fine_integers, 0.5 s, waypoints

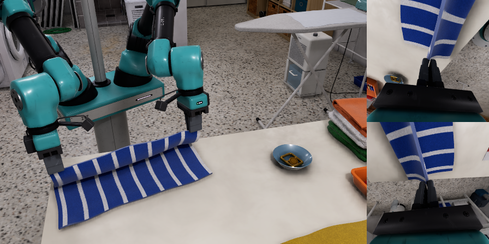R 669 -407 987, 16 -3 -99, 97 -17 16, 4. L 734 -27 987, 16 -2 -99, -97 17 -16, 4. Camera 1377 -511 1513, -69 48 -54, 58 81 -2
66880,-40709,98693,23069,19367,1632,436,73373,-2682,98690,-19505,23151,-1835,410

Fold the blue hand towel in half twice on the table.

71381,-41375,96951,22912,19246,1828,675,77886,-3359,96925,-19406,23036,-2113,686
